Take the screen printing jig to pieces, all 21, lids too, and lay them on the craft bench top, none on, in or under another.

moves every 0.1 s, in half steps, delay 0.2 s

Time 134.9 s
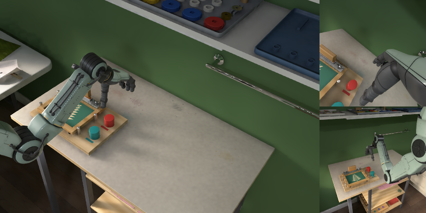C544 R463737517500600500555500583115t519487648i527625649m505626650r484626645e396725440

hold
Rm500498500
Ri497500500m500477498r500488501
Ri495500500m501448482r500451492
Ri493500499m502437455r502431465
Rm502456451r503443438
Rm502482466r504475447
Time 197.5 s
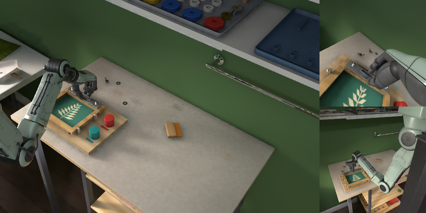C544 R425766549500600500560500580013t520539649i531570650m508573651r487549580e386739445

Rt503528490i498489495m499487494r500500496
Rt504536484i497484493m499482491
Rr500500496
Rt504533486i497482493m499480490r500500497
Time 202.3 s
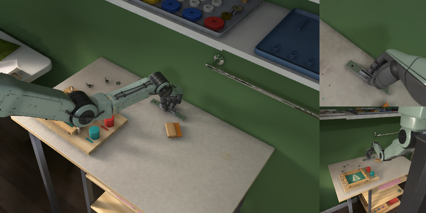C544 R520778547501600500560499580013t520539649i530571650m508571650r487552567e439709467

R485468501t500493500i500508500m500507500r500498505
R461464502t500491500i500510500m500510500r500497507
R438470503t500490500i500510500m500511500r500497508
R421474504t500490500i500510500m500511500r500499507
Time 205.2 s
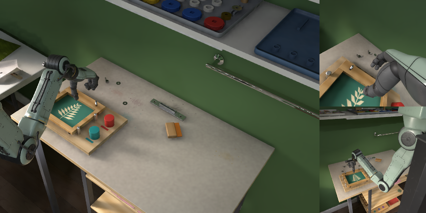C544 R425764550501600500560500580073t519511649i531602650m508603650r487548580e387739447

R500520500t500510500i500490500m500490500
R498514499t500510500i500490500m500490500
Rt500510500i500489500m500489500
Rt500510500i500495500m500495500
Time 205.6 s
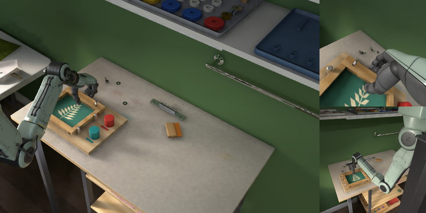C544 R425771550500600500560500580049t520522649i531590650m508590650r487548580e386740444

Rt501504499i500497499m500498499
Rt501516495i499492497m500493496r500500497
Rt503528491i498486496m499486495r500500496
Rt503531490i498484496m499485495
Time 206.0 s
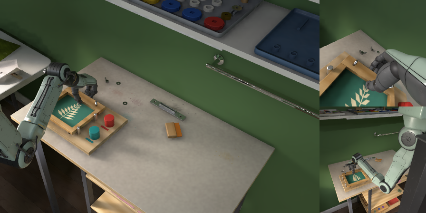C544 R425771550500600500560500580037t519528650i531584650m508584650r487548580e386740444

Rt503532490i498482496m499483495r500500497
Rr500500497
R501496498r500500497
R501488498r500501497
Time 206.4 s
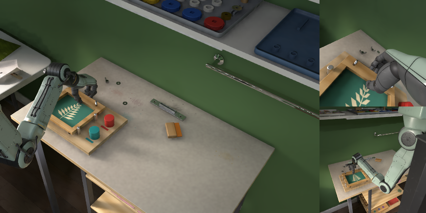C544 R425772550500600500560500580034t519530648i530583650m508583649r487548575e386740444

R501474498t503531490i498483495m499485494r500501497
R501462498
R501458498t503530491i499485496m500486495r500501497
R501456498
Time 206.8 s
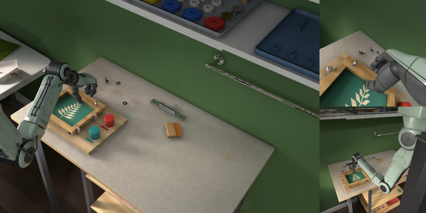C544 R425769550501600500560500580034t519529649i530582650m508582650r487549571e386740444

R501460498
R501466498t502529491r500502499
R501480498t502528491m499487495
Ri498486496
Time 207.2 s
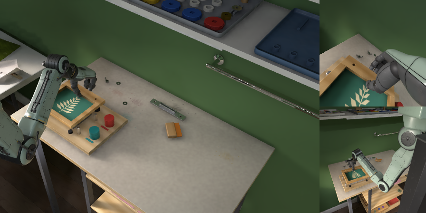C544 R425760549501600500560499580034t520529649i531582650m509582650r487550568e387739448

R499498502
hold
hold
hold
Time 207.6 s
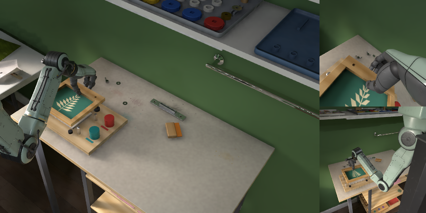C544 R425758549501600500560499580034t519529649i531582650m508582649r487552568e387738448

R517492486499498502500t503530491
R536486472
R553486460500496500500
R565490453498494499500
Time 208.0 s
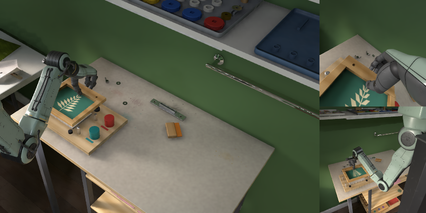C544 R428757547500600500559500580034t519529649i531582650m508582649r487552568e388738448

R571496449
R571502449500496500500
R568504450500494500500
R568502450498496499500
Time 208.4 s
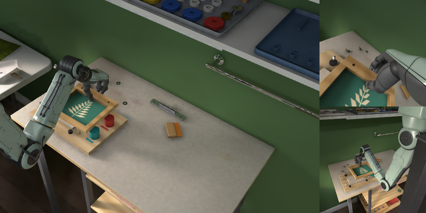C544 R442755537500600500557500582034t519529649i531582650m508582649r487552568e391739444

R568504450498496499500
R568506452498496499500
R568506450498496499500
R568506450500496500500
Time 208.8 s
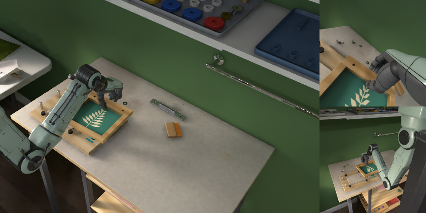C544 R457757526500600500553500585034t519529649i531582650m508582649r487552568e395739440

R568508450500496500500
R568510450498496499500
R568510450498496499500
R568510450498496499500
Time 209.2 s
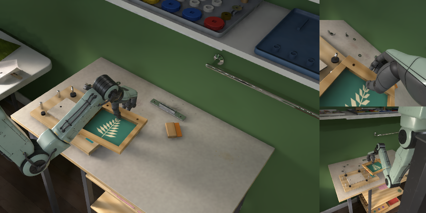C544 R472758515500600500550500586034t519529649i531582650m508582649r487552568e400739438

R568510452498494499500
R565512453
R566512452500496500500
R567514448500496500500
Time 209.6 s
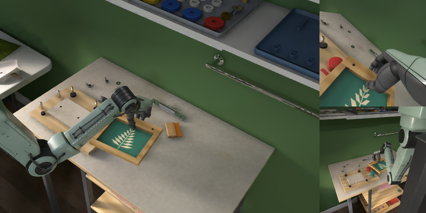C544 R488761504500600500547500589034t519529649i531582650m508582649r487552568e407737436

R569512448498496499500
R568514450498496499500
R568516452498496499500
R565520453501496498500
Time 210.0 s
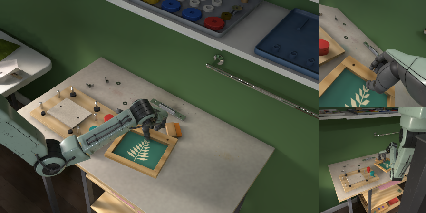C544 R503764493500600500543500590034t519529649i531582650m508582649r487552568e416734435

R563524453501496498500
R561528452498494499500
R561530454
R553534460498498499500
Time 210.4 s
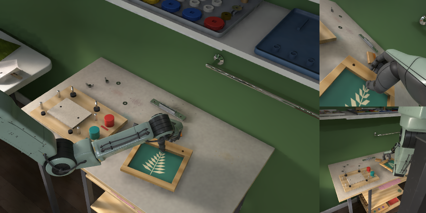C544 R517770482500600500540500592034t519529649i531582650m508582649r487552568e426730432

R533534475
R517528486501498498500
R506520495
R502512501
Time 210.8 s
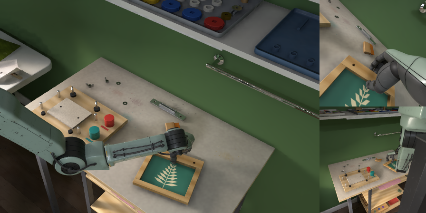C544 R527777474500600500538500592034t519529649i531582650m508582649r487552568e436725430

R499506502
hold
hold
Rt501515496i499492498m500493498
Rt500501500i500500501m500499500
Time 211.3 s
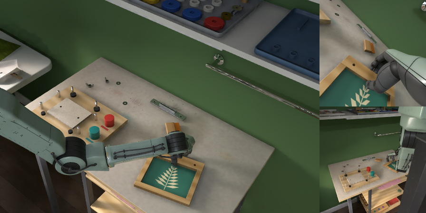C544 R528779474501600500538500593034t519529649i531582650m508582649r487552568e436724429

R499502502t500499500i500501500m500501500
hold
R499500502t500500499i500501500m500501500
R497496501t500499500i500501500m500501500
R495480503t500496500i500505500m500505500r500500501
R487464507500504500500t500492500i500508500m500508500r500498505
R464462520500512500500t500491500i500510500m500510500r500499506
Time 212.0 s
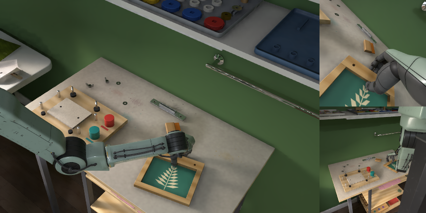C544 R528779474500600500538500593039t519526648i531584650m509584650r487552568e436724430

R440466538500518500500r500499506
R424470547500524500500r500499506
R414472553499526502500r500498505
R412474552499526502500r500498504
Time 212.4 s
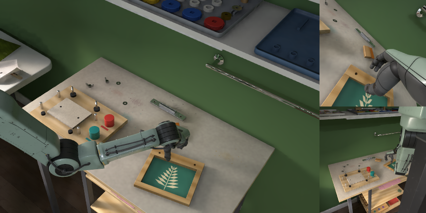C544 R520771479501600500545499589058t519517648i531594650m509595650r487551574e428729431

R415476551499526502500r500499502
R415480551499526502500
R412480552502528501500t500501500
R412480552502528501500
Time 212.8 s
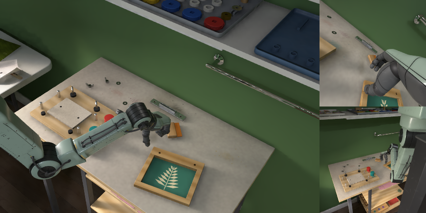C544 R501765490501600500562500578060t519516648i531595650m509595650r487548580e411737433

R413482550499526502500
R413484550499526502500
R413484550500526500500
R413488550500526500500
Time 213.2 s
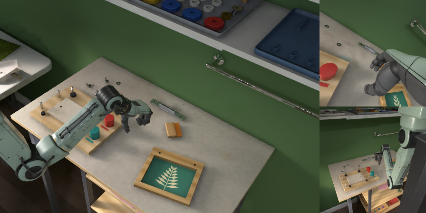C544 R482761502501600500578500563060t519517648i531595650m509595650r487548580e398740433

R417492551499526502500
R432504542499520502500
R454514527501512503500
R477520514501506503500
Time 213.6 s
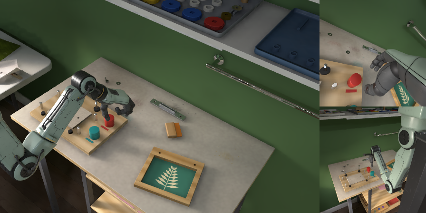C544 R463758513501600500589499545060t519517648i531595650m509595650r487548580e390741435

R494516505
R500510500
R500504500
hold
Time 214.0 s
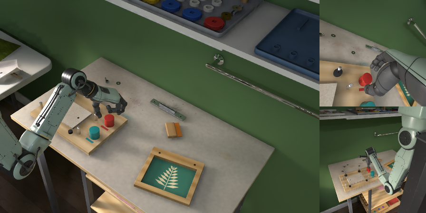C544 R456761517501600500592499539060t519517648i531595650m509595650r487548580e388741435

hold
hold
R500514500t500503500i500496500m500497500
R502528501t500505500i500495500m500495500
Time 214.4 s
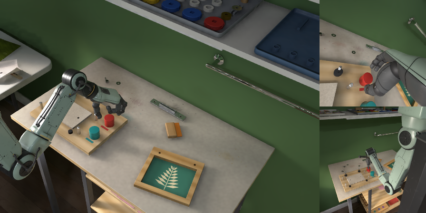C544 R456762517500600500592500540060t519517648i531595650m509595650r487548580e388741435

R500528500t500505500i500495500
R500520500t500504500i500494500m500495500
R500514500t500504500i500494500m500495500
R500510500t500504500i500494500m500495500
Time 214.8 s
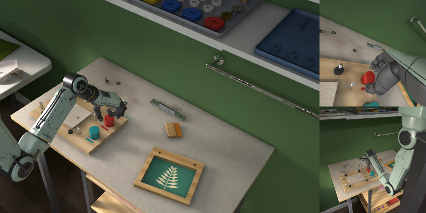C544 R456767517500600500592500540050t519521649i531590650m509591650r487548580e387742433

Rt500504500i500494500m500495500
Rt500504500i500494500m500495500
Rt500504500i500499500m500495500
Rt500499500m500495500
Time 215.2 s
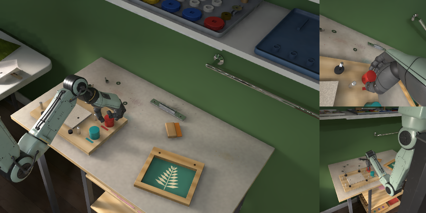C544 R456769517500600500592500540039t519525649i531583650m509584650r487548580e387742433

Rt501505499i499495499m500498499
R500500500497500501500t501515497i499490498m499495498r500500497
R500500500496500505500t501519496i499490497m499494497r500500496
R501498503496500511500
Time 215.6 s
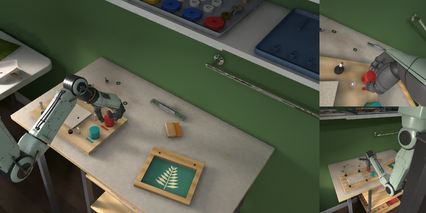C544 R456768517500600500592500540037t519525649i531581650m509582650r487548580e387742433

R503496503493500515500t502519496i498489497m500492497r500500497
R504494501493500515500m500492498r500500497
R504496501493500517500r500500497
R502496501493500517500t503522495i498487497m500491497r500501497
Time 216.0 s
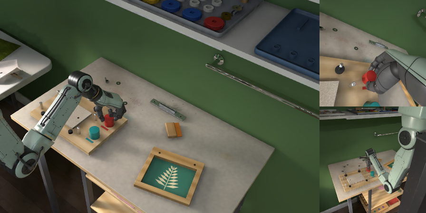C544 R456768517491599496591510539035t519527648i531581650m508581649r487548574e391740438

R502496501493500515500r500501497
R502496501494500513500r500501497
R502494501r500501497
R500492500501500498500
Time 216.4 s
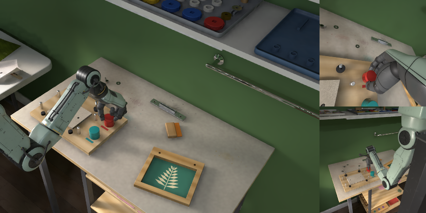C544 R456767517480598491590522539034t519527649i531580650m508581649r487549571e395739442

R498486499505500491500
R496482499506500489500r500502499
R494478498506500487500
R496476499505500485500
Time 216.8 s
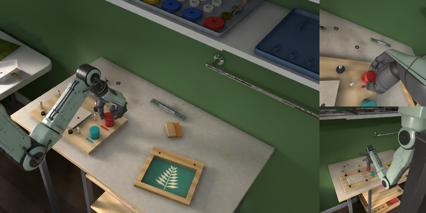C544 R456765517483598492590519539034t519527649i531580650m508581649r487550568e395739443

R498480499504500487500
R499486497505500491500
R499492497
R500496500501500498500
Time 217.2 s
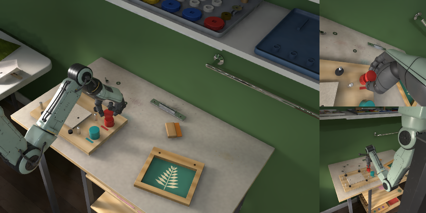C544 R456761517492600496591508539034t519527649i531580650m508581649r487552568e392740440

hold
hold
R518502502t502519496i499489497m500493498
R541502503501500498500t502515497i499491498m500495499
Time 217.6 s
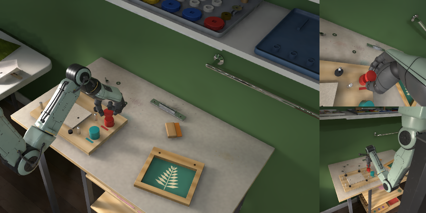C544 R456760517494600497592507540034t519527649i531580650m508581649r487552568e391740439

R566514504501502496500t502512498i499493499m500496500
R582530507502500494500t502510498m500497499
R586540506504500495500i499493499
R582548505504500493500t501508499m500497499
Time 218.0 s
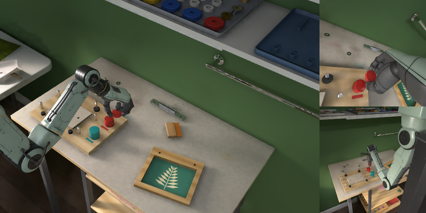C544 R467762518496600497592505539035t519527649i531581651m508581650r487552568e395739441

R568552505t501508499i499494498m500498499
R550552501502502494500t501507499i499495498r500499501
R530544499t501507499i499496499
R513534500m500499500r500499502
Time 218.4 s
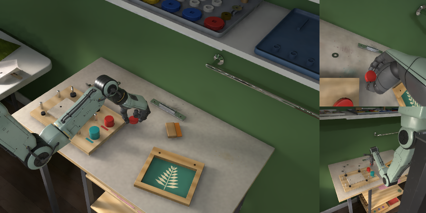C544 R484773519498600499592502539036t519526649i531580650m508581650r487552568e401738443

R504522499t501506499
R500512500r500499502
R500506500
hold
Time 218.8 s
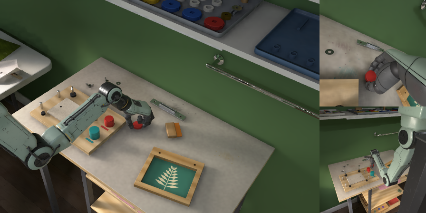C544 R487780519500600499592501539036t519526649i531581651m508582650r487551570e401737443

R498502499r500500501
hold
Rt501504499i499497499
Rt500501500i500499500m500499500
R500500500t500499500i500501500m500501500r500500499
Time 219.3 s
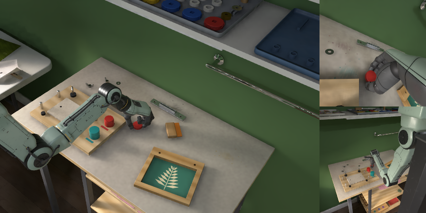C544 R487780519500600500592500539036t519526649i531581650m508582650r487550571e401738443

hold
R500500500i500501500m500502500
R500498500t500499500i500502500
R498494499t500497500i500504500m500503500
